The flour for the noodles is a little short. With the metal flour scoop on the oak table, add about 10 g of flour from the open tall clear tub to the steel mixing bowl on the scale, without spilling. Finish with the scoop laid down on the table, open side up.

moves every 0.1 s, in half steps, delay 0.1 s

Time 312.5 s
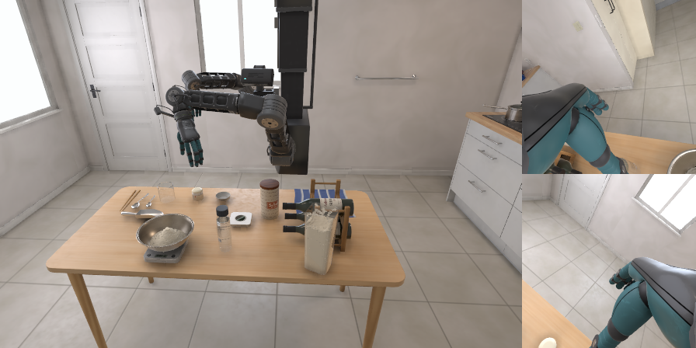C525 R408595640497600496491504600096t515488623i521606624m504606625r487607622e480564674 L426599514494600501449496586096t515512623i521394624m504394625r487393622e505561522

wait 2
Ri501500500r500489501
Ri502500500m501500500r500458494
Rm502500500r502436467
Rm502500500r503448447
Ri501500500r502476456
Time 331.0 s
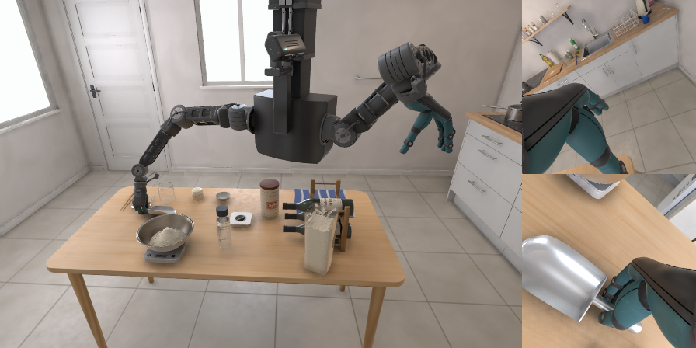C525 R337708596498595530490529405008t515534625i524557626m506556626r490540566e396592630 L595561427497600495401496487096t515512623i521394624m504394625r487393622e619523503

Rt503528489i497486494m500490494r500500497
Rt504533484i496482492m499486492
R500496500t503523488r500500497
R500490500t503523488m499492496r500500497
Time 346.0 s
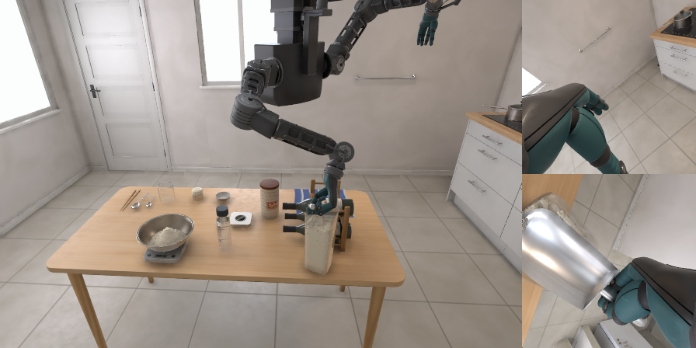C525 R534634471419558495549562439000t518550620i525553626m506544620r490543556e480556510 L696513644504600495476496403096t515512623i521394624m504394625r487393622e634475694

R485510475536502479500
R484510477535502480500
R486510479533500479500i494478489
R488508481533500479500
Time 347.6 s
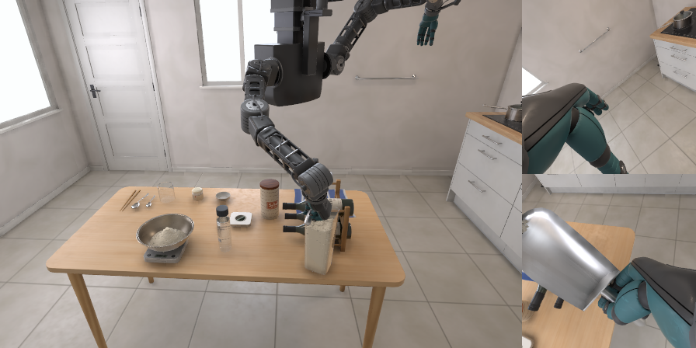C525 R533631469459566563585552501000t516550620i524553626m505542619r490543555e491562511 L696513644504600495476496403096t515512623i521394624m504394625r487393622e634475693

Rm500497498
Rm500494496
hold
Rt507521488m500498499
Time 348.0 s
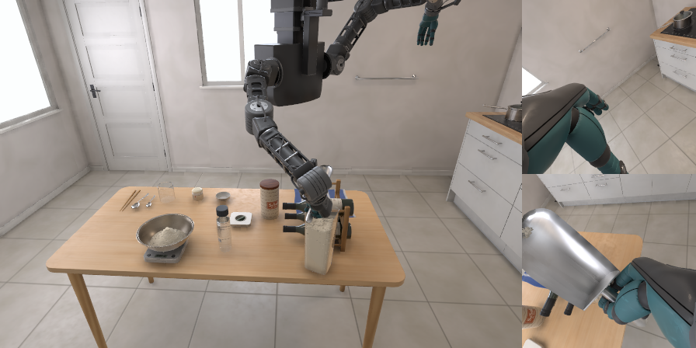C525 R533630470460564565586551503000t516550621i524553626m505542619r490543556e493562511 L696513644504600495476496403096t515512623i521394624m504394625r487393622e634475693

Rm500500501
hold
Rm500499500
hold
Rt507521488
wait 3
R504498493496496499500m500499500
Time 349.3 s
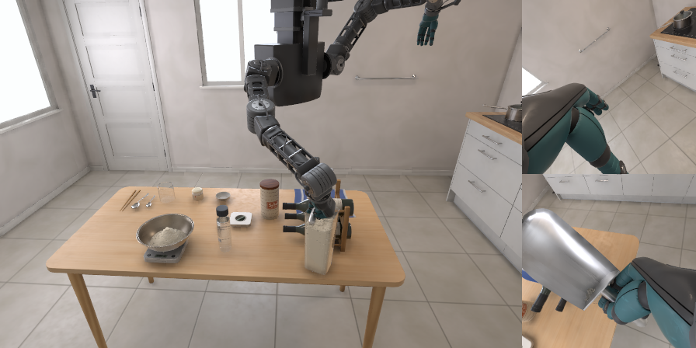C525 R536629465455571554586551504000t517551620i524553626m505543620r490543556e495561510 L696513644504600495476496403096t515512623i521394624m504394625r487393622e634475693

R526486466470476497500t508521488m500494496
R526484469467476497500
R526484472467478497500m500498499
R527482476467478497500
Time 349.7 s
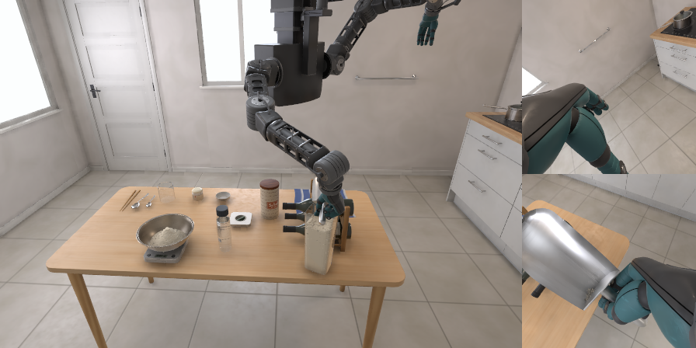C525 R541627458450581529586551507000t517550620i524553626m505542619r490543556e493557509 L696513644504600495476496403096t515512623i521394624m504394625r487393622e634475693

R530480479467478497500m500500501e481480494
R529478483469476498500e479476497
R529478486469478498500m500501501
R529480492470478497500m500499499
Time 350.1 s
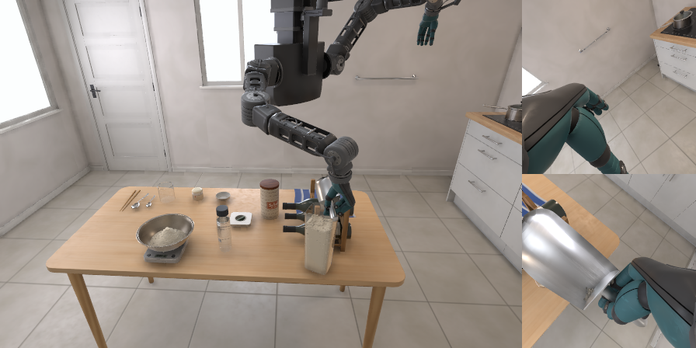C525 R547623453448585502585552509000t517550620i524553626m505542620r490543556e489553508 L696513644504600495476496403096t515512623i521394624m504394625r487393622e634475693

R531478493469478496500t508521488
R530476497467476497500
R530476500469476498500m500500501
R530478506469478498500
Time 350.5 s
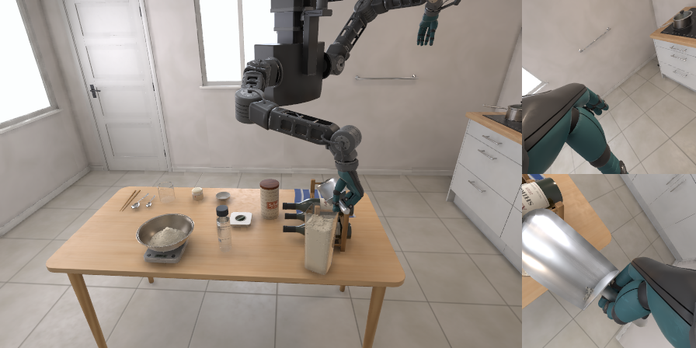C525 R553618451452584474584552511000t517550620i524553626m506542619r490543556e484551508 L696513644504600495476496403096t515512623i521394624m504394625r487393622e634475693

R530478509470478497500
R527478515470478497500
R526478516469478498500m500499500
R526480519469478498500
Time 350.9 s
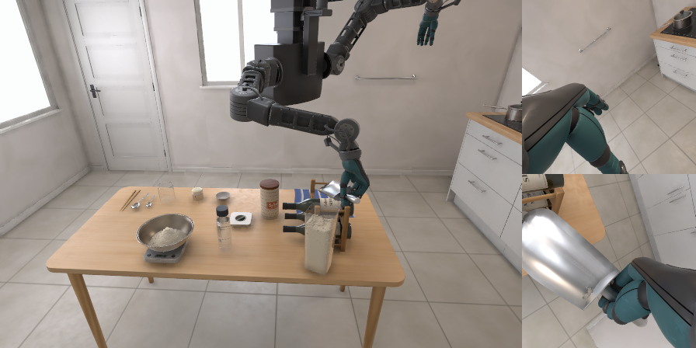C525 R559613453459576449583554512000t517550621i524553626m505542620r490543556e479549509 L696513644504600495476496403096t515512623i521394624m504394625r487393622e634475693

R528482523469478498500
R524482527469476498500t508522488
R522484532469476498500m499500500
R521486533469478498500e480494504
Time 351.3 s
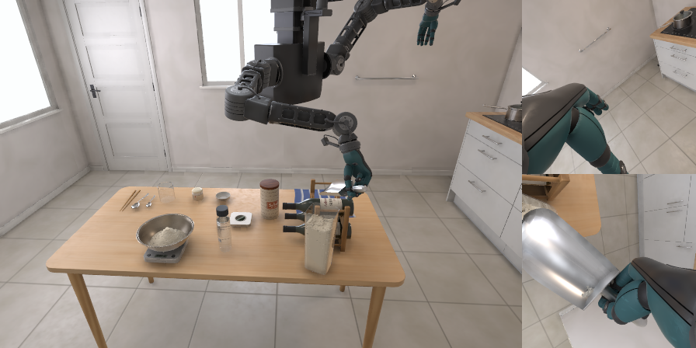C525 R564609457470562428582556513000t517550621i524553626m505542620r490543556e475549510 L696513644504600495476496403096t515512623i521394624m504394625r487393622e634475693

R521488536469478498500t509522488m500499499
R520490537469478498500m500495496
R516494542470478497500
R514494543470476497500t509522487m500498499
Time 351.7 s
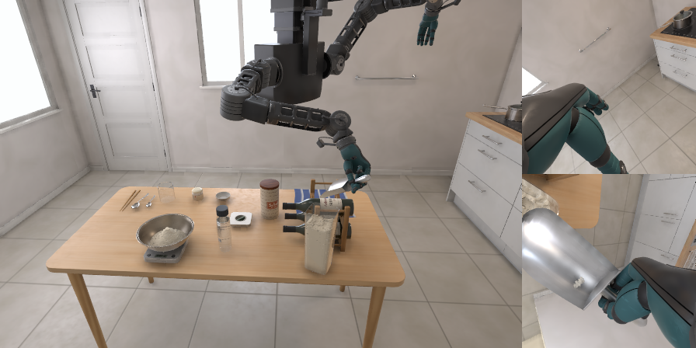C525 R569607464483544412581557513000t517550621i524553626m505542619r490543556e472549510 L696513644504600495476496403096t515512623i521394624m504394625r487393622e634475694

R512500543470478497500
R506510538473482494500
R500520533476488491500m500500501
R490532523481494488500m500501501
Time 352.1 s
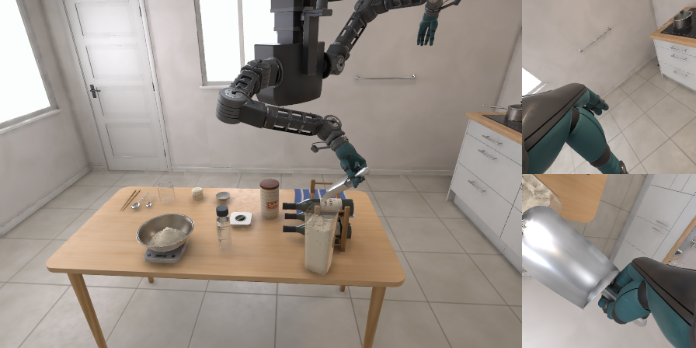C525 R571608472496527404582557512000t517551621i524553626m506542620r490543556e468553512 L696513644504600495476496403096t515512623i521394624m504394625r487393622e634475694

R485540516487498485500
R481544512489498482500m500499500
R482544511491498483500
R486534509492500488500
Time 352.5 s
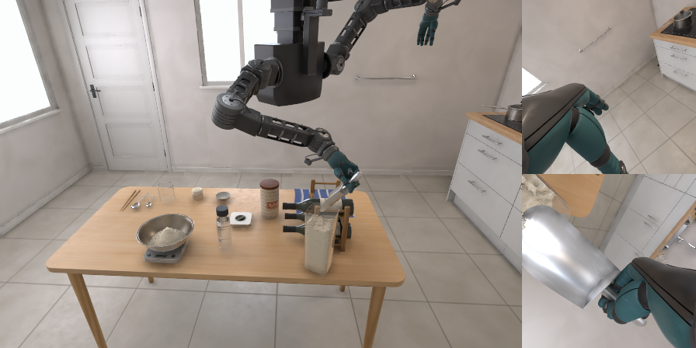C525 R567616475500518402587548509000t517551621i524553626m506543620r490543556e465558515 L696513644504600495476496403096t515512623i521394624m504394625r487393622e634475694

R490522505494500492500
R496510502
hold
hold
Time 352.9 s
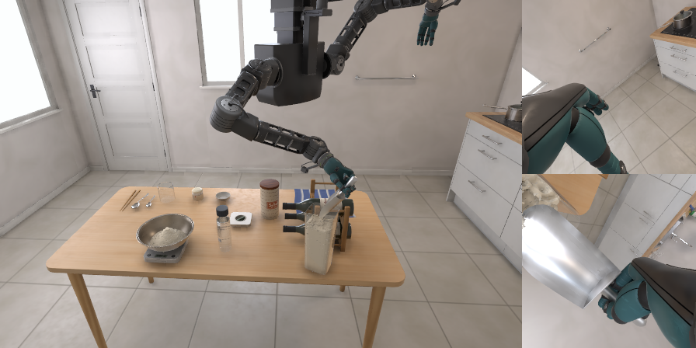C525 R566619475500516401589545508000t518551621i525553626m506543620r490543556e464560516 L696513644504600495476496403096t515512623i521394624m504394625r487393622e634475694

Rt509522488
hold
R500500500
Rt509522487i493475488
hold
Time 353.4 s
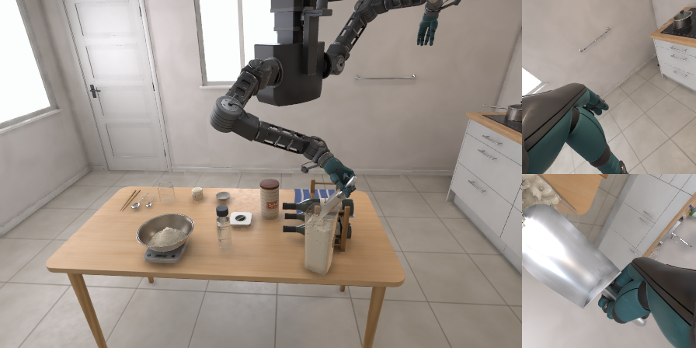C525 R566619475500516401589545508000t518551621i525553626m506543620r490543556e464560516 L696513644504600495476496403096t515512623i521394624m504394625r487393622e634475694

hold
Ri493474487
hold
hold
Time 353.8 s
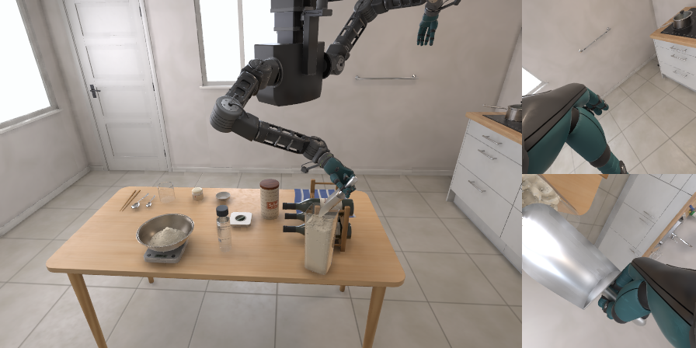C525 R566619475500516401589545508000t518551621i524554626m506543620r490543556e464560516 L696513644504600495476496403096t515512623i521394624m504394625r487393622e634475693

Rt510522487
hold
hold
hold
hold
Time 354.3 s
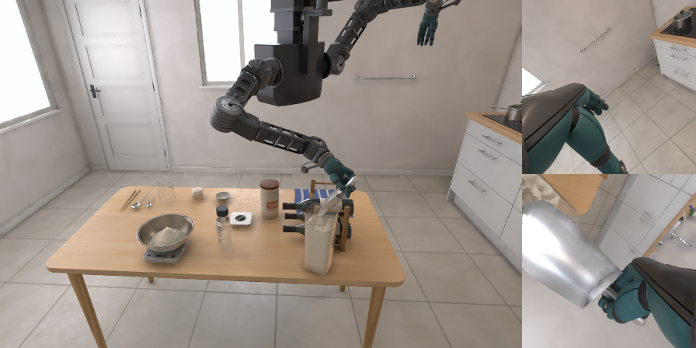C525 R566619475500516401589545508000t518551621i524554626m506543620r490543556e464560516 L696513644504600495476496403096t515512623i521394624m504394625r487393622e634475694

hold
hold
hold
hold
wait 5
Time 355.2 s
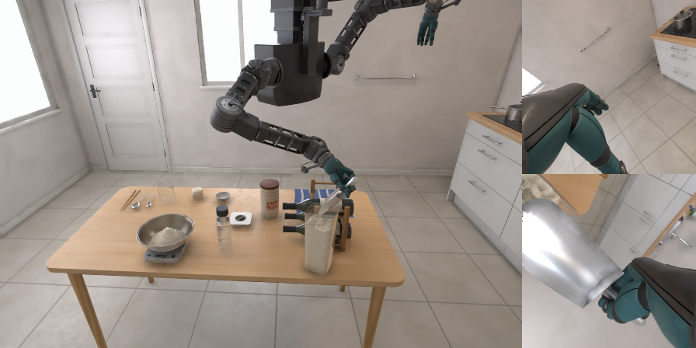C525 R566619475500516401589545508000t518551621i524554626m506542620r490543556e464560516 L696513644504600495476496403096t515512623i521394624m504394625r487393622e634475694

hold
hold
hold
hold
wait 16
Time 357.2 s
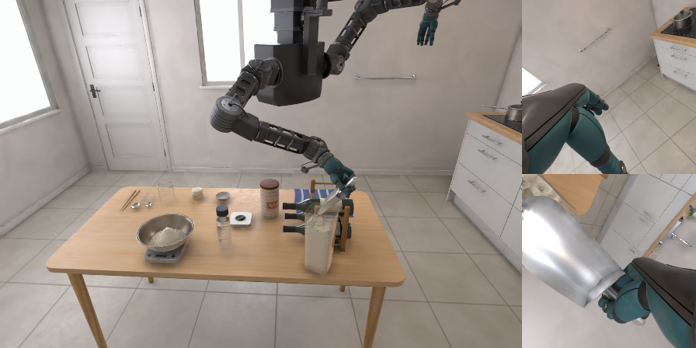C525 R566619475500516401589545508000t518551621i524554626m506542620r490543556e464560516 L696513644504600495476496403096t515512623i521394624m504394625r487393622e634475694

hold
hold
hold
hold
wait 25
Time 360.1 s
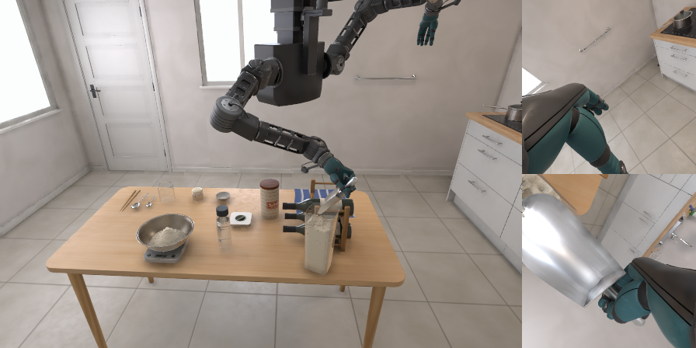C525 R566619475500516401589545508000t518551621i524554626m506542620r490543556e464560516 L696513644504600495476496403096t515512623i521394624m504394625r487393622e634475694

hold
R500504500497502500500
R500510500492504500500
R499522499486506501500
R499528499482506499500e525524499
R494532500483506501500
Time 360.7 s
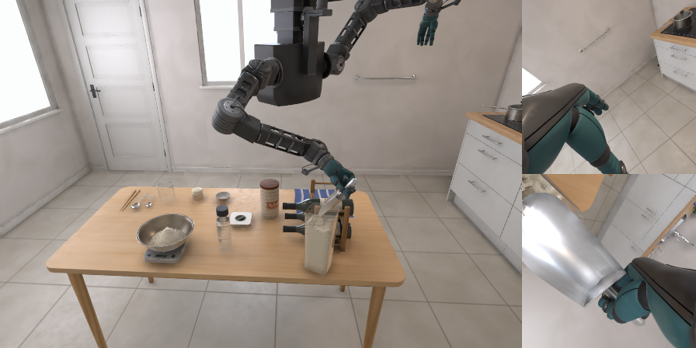C525 R566622475497509400589545502000t518551621i524554626m506542620r490543556e467564516 L696513644504600495476496403096t515512623i521394624m504394625r487393622e634475693

R493530505489504500500
R488532508494502500500
R486532506
R485532508
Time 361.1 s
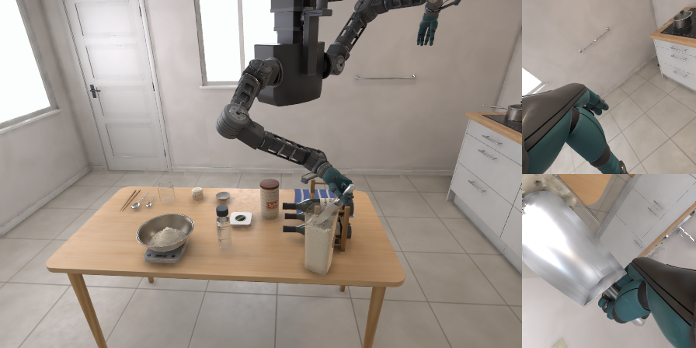C525 R564628476495501400589545496000t518551621i524554626m506542620r490543556e469568516 L696513644504600495476496403096t515512623i521394624m504394625r487393622e634475693

R485530508501500501500
R485530510
R486528509501500501500
R489522506
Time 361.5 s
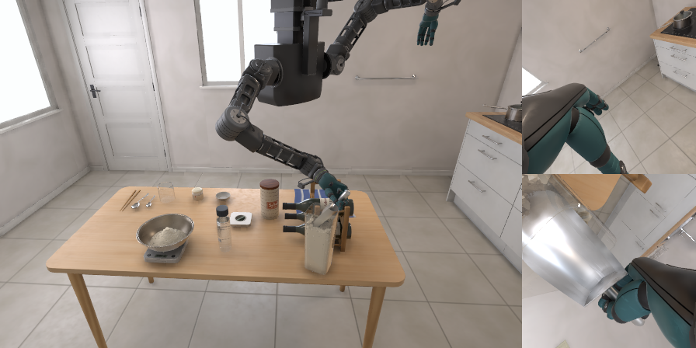C525 R561634478495502400589546496000t517551621i524554626m506542620r490543556e468570518 L696513644504600495476496403096t515512623i521394624m504394625r487393622e634475693

R493516505
hold
hold
R499500501
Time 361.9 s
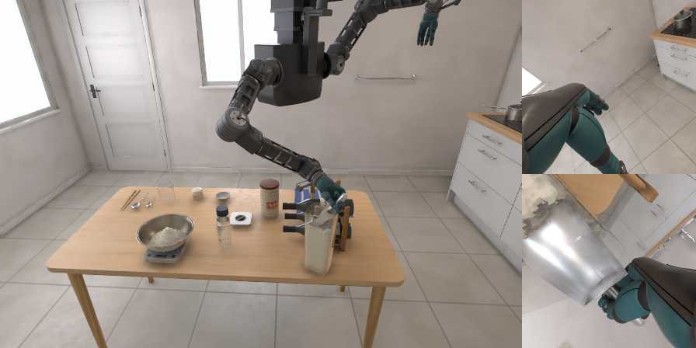C525 R560637478495502400589546496000t517551621i524554626m506542620r490543556e468571518 L696513644504600495476496403096t515512623i521394624m504394625r487393622e634475693

hold
hold
hold
hold
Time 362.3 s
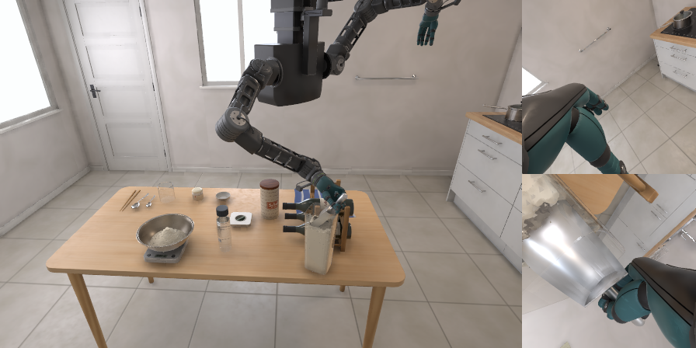C525 R560637478495502400589546496000t517551621i524554626m506542620r490543556e468570518 L696513644504600495476496403096t515512623i521394624m504394625r487393622e634475693

hold
hold
hold
hold
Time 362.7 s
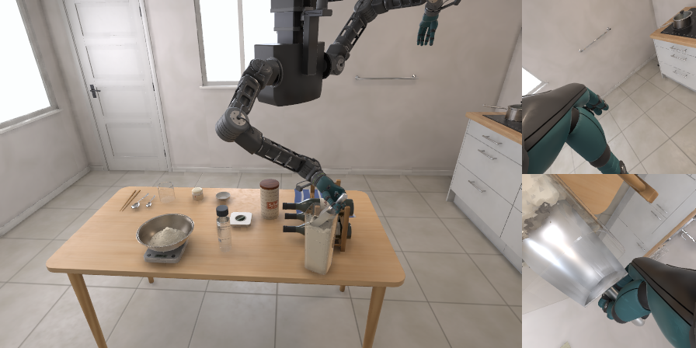C525 R560637478495502400589546496000t517551621i524554626m506542620r490543556e468570518 L696513644504600495476496403096t515512623i521394624m504394625r487393622e634475693

hold
hold
hold
hold
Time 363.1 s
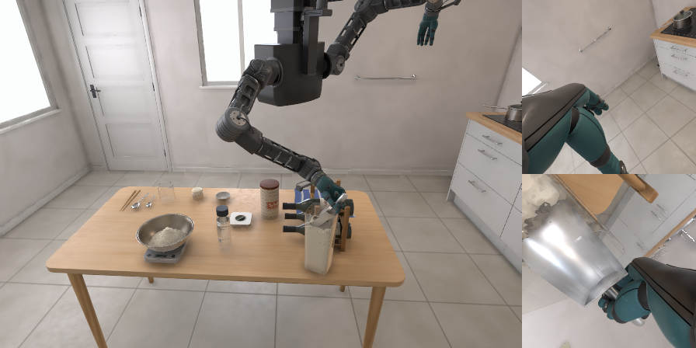C525 R560637478495502400589546496000t517551621i524554626m506542620r490543556e468570518 L696513644504600495476496403096t515512623i521394624m504394625r487393622e634475693

hold
hold
hold
hold
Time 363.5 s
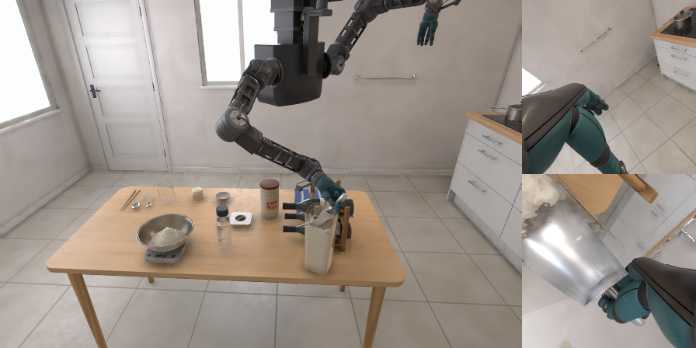C525 R560637478495502400589546496000t517551621i524554626m506542620r490543556e468570518 L696513644504600495476496403096t515512623i521394624m504394625r487393622e634475693

hold
hold
hold
hold
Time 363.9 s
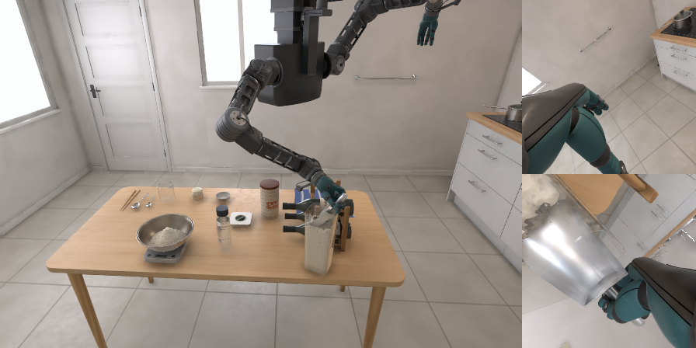C525 R560637478495502400589546496000t517551621i524554626m506542620r490543556e468570518 L696513644504600495476496403096t515512623i521394624m504394625r487393622e634475693

hold
hold
hold
hold
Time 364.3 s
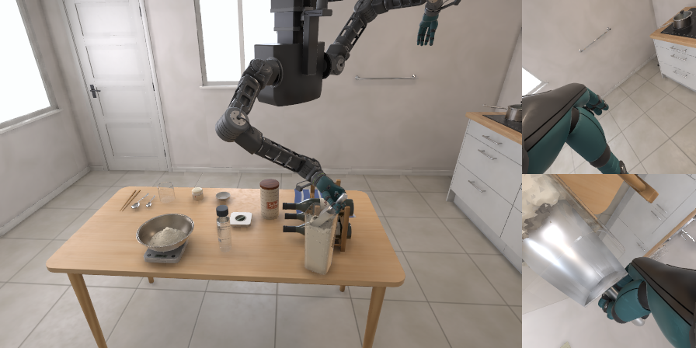C525 R560637478495502400589546496000t517551621i524554626m506542620r490543556e468570518 L696513644504600495476496403096t515512623i521394624m504394625r487393622e634475693

hold
R499502501499500501500
R497500503496500502500
R499500504492500500500
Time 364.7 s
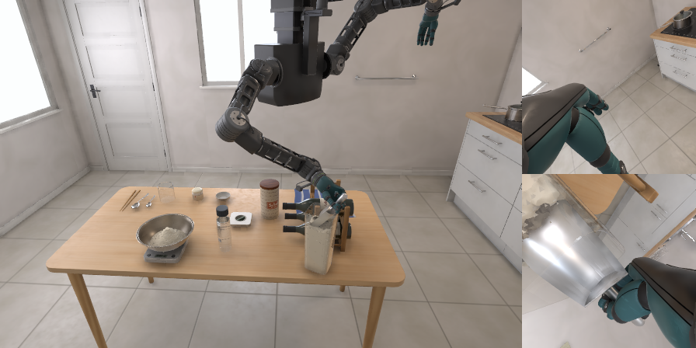C525 R560637478495501400588546496000t517551621i524554626m506542620r490543556e468571518 L696513644504600495476496403096t515512623i521394624m504394625r487393622e634475693

R500498506492502500500
R506494503494502503500
R510490495499500510500
R518486487505500515500
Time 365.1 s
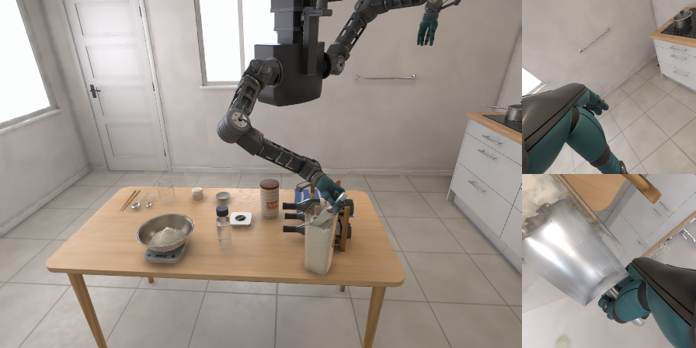C525 R560636479494497400588547493000t517551621i524554626m506542620r490543556e470571518 L696513644504600495476496403096t515512623i521394624m504394625r487393622e634475693

R525484482511500521500e519480485
R532486478515500525500t512522486m499496497e528476482
R532490475517500529500
R530496476520500532500
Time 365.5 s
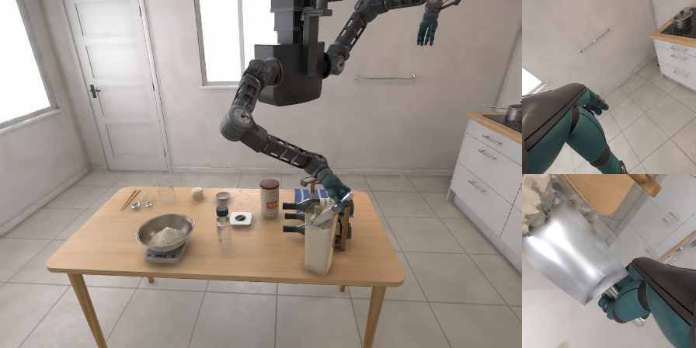C525 R566633474494505400578563498000t518551621i524554626m506542619r490543556e475568515 L696513644504600495476496403096t515512623i521394624m504394625r487393622e634475693

R532500478520500535500t512522487m499497499
R532504480520500535500
R530510482521502533500m499498499
R526512483521502533500t512523486m499497498
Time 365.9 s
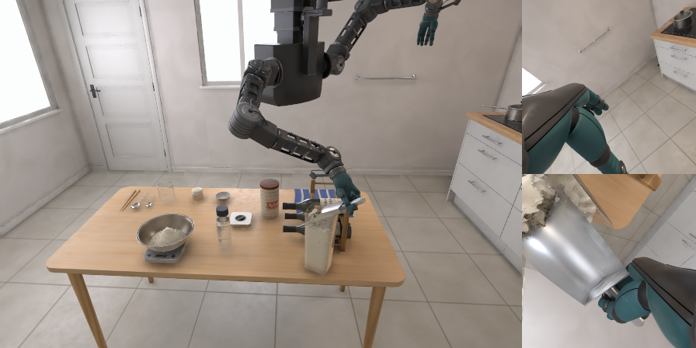C525 R572635471491516402561579508000t518551621i524554626m505541620r490543556e484565512 L696513644504600495476496403096t515512623i521394624m504394625r487393622e634475693

R525512485521500533500
R521510486520500535500i493474487
R519510488520500535500
R517508491520500535500t512522487
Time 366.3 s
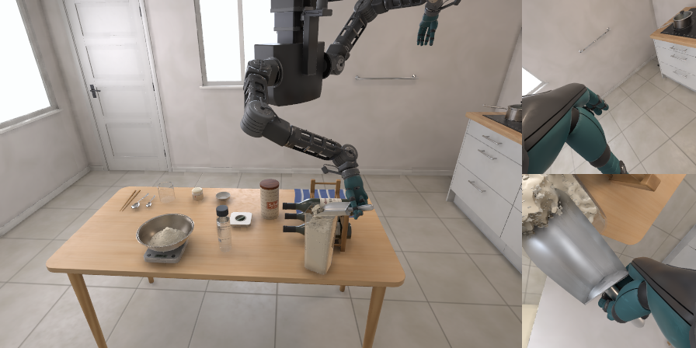C525 R576637468487526404543589518000t518551621i525554626m505541619r490543556e496563511 L696513644504600495476496403096t515512623i521394624m504394625r487393622e634475693

R512504492521502533500e559488501
R507500495521502533500i492473486
R504492496520500535500
R500490500520500535500t512523486
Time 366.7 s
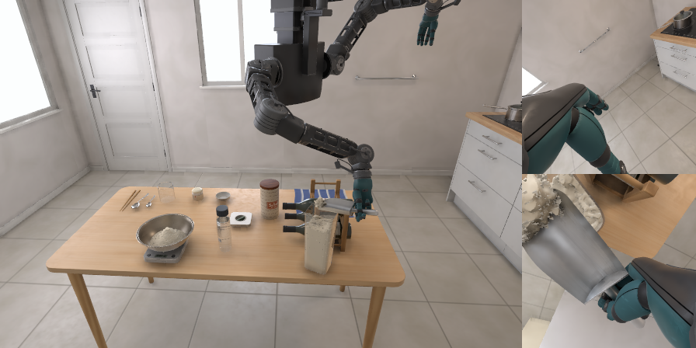C525 R578638467479535409521593531000t518551621i525554626m505541619r490543556e507561512 L696513644504600495476496403096t515512623i521394624m504394625r487393622e634475693

R499486501520502535500
R494486503520502535500
R490484505520500535500
R488484508520500532500
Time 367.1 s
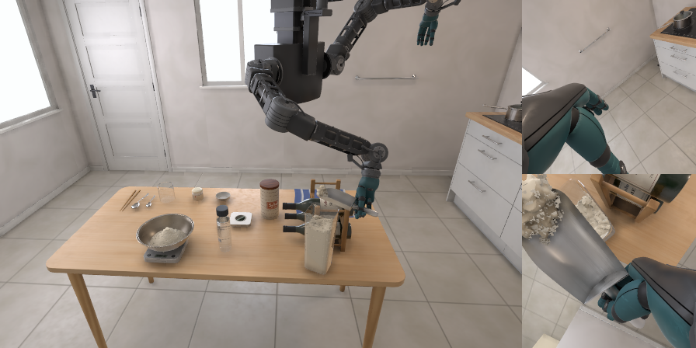C525 R577636468470541414499590543000t518551621i525554626m505541619r490543556e516560514 L696513644504600495476496403096t515512623i521394624m504394625r487393622e634475693

R488484508518502530500
R489488506514502524500
R490490505509500517500
R494496503506500508500
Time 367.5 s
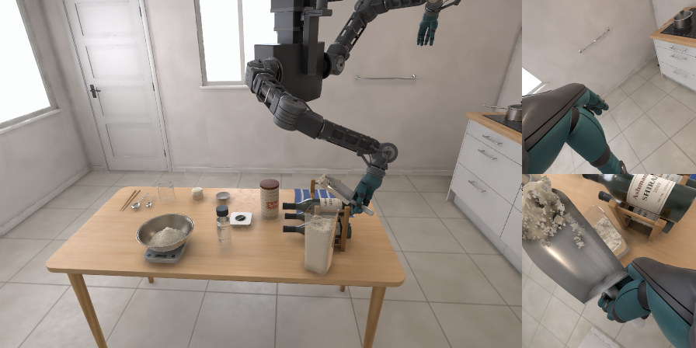C525 R575633469462544419483583553000t518551621i525554626m505541619r490543556e521560515 L696513644504600495476496403096t515512623i521394624m504394625r487393622e634475693

R499498501
hold
hold
hold
